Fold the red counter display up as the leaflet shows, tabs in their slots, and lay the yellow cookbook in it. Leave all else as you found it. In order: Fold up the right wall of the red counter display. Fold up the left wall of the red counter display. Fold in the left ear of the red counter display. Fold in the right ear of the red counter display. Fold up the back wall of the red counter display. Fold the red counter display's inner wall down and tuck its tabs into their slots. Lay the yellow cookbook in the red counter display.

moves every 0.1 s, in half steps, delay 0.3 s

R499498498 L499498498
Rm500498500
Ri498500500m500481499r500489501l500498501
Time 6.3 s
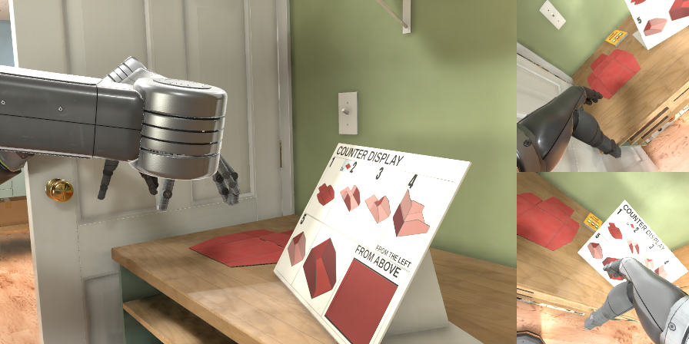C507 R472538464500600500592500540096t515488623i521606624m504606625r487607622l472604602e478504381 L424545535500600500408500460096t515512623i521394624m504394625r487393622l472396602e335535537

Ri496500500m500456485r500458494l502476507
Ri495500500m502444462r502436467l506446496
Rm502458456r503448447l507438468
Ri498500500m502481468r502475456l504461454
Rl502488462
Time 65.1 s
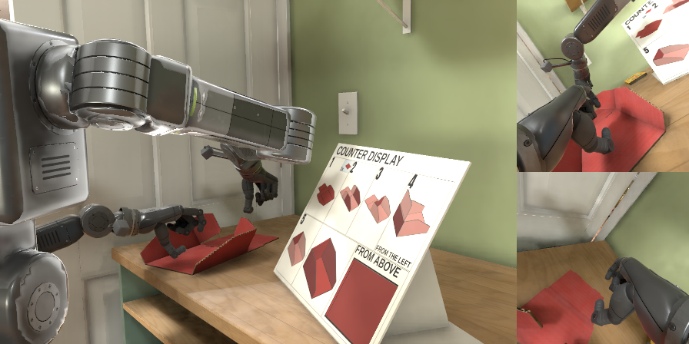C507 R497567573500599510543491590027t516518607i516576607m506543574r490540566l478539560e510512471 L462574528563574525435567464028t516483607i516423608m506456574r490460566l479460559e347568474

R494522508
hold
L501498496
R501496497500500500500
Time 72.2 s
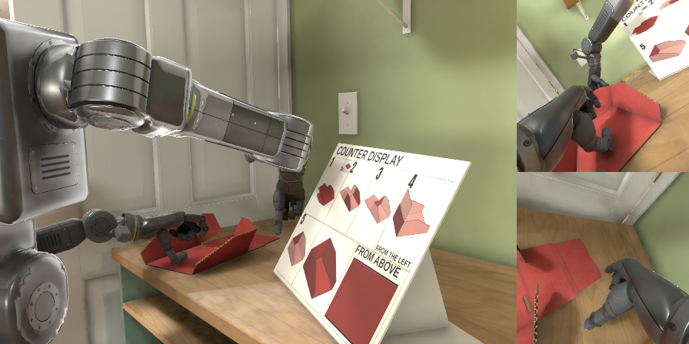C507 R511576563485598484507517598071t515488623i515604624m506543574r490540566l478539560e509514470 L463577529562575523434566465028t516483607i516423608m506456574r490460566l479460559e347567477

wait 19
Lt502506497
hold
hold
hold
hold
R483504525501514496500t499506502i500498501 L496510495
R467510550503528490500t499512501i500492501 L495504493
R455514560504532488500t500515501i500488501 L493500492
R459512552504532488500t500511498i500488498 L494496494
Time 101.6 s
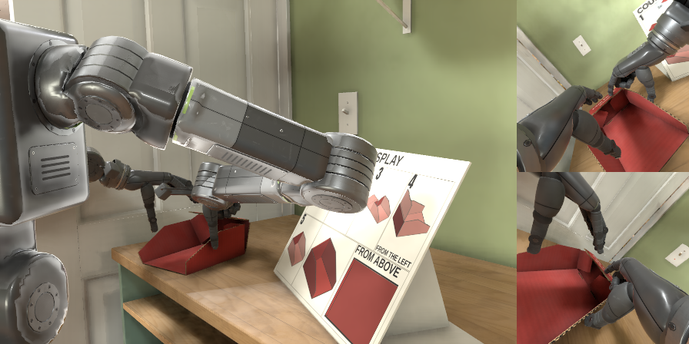C507 R475566529502589546502454589065t517492623i515601625m506544574r490540566l478539559e527523427 L451558535543589515423545455096t515512623i521394624m504394625r488393622l472396602e343557494

hold
hold
hold
hold
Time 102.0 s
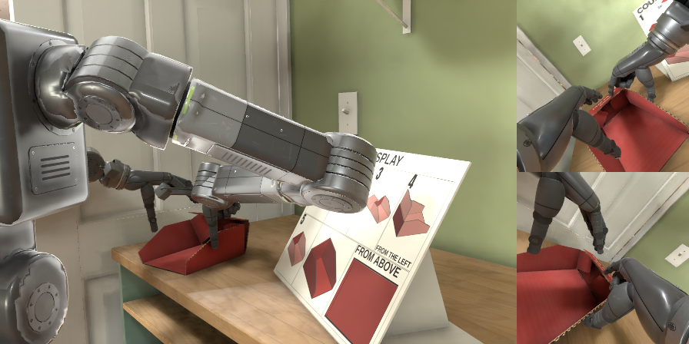C507 R475565529502588547502453588064t517492623i515599625m506544574r490540566l478539559e527523427 L451557535543589515423545455096t515512623i521394624m504394625r488393622l472396602e343557494

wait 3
L486482539495506510500
L476468576492512520500
L474462596490514525500
Ri500494501 L484472586490514525500
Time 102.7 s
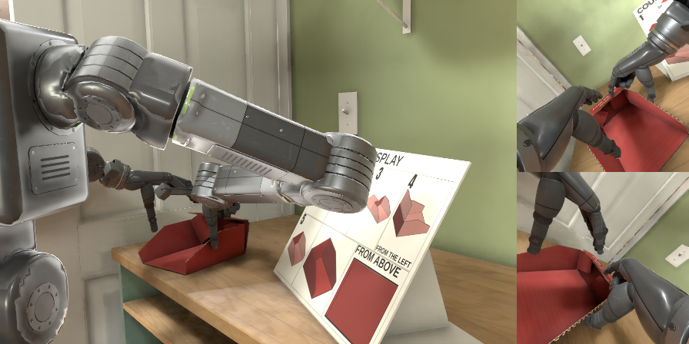C507 R475565529502588547502453588064t517492623i515598626m506544574r490540566l478539559e527523427 L450558535543589514422544456096t515512623i521394624m504394625r488393622l472396602e343557494

L495480572490514520500
L505488557491514518500
L520498550493516517500
L533510546493516517500
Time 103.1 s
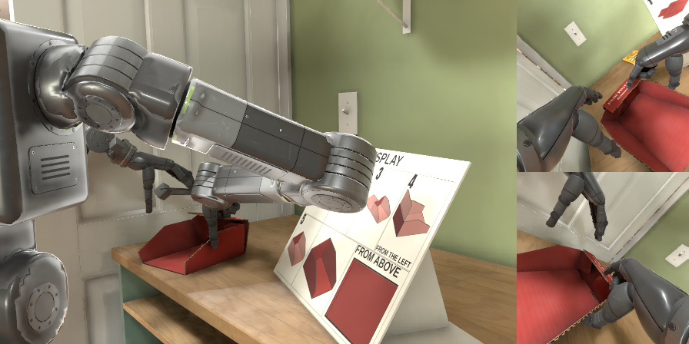C507 R475565530502588547502453588063t518492623i515597626m506544574r490540566l478539559e527523427 L446552553528596504412527461096t515512623i521394624m504394625r488393622l472396602e345542510

L544520540495516515500
L541530532495512510500
L530544519498510507500
L518558509499506504500
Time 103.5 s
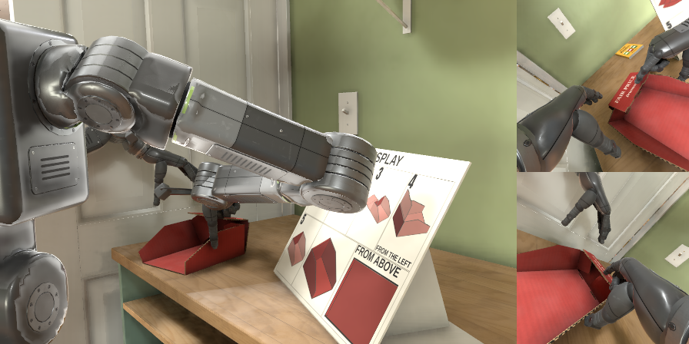C507 R475565529502588547502453588063t518492623i516597626m506544574r490540566l478539559e527523427 L451553563516599496405514470096t515512623i521394624m504394625r488393622l472396602e356531517

L509562501501504502500
L506556494500502500500
L510536475500500500500
L512518462
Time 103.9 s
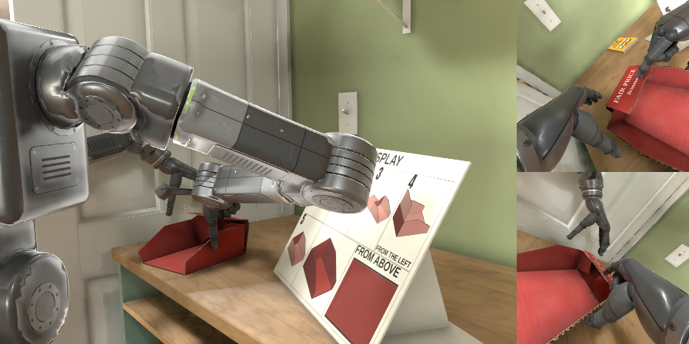C507 R475565530502588547502453588063t518492623i516597626m506544574r490540566l478539559e527523428 L457563566511599493403509477096t515512623i521394624m504394625r488393622l472396602e369525517

L512504456502496499500
L510500456500494500500
L508500457500494500500i500501500
Ri499500500 L508500461500496500500t502499500
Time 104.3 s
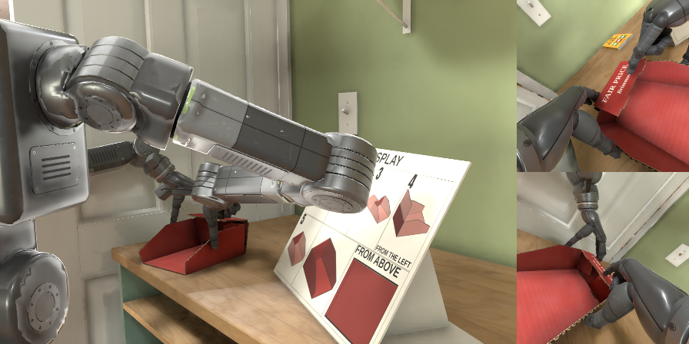C507 R475566529502589546502454589062t518492623i516594626m506544574r490540566l478539559e527523427 L459570561510599493403508477096t514513623i521393624m504394625r488393622l472396602e370529514

L504498475t503499500
Ri500501500 L500498489500498500500
Ri500501500 Li501501501
Ri500502500
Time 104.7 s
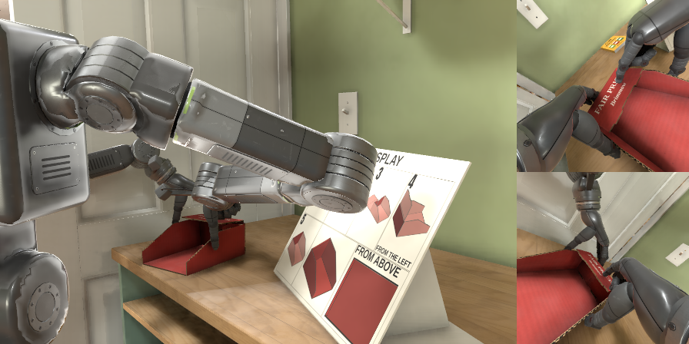C507 R475566529502589546502454589061t517492623i515593627m506544574r490540566l478539559e527523428 L461570554511599494404509473096t514512623i520394624m504394625r488393622l472396602e367534512

hold
Ri500501499 Lt502500500i501503501
Ri501501499
hold
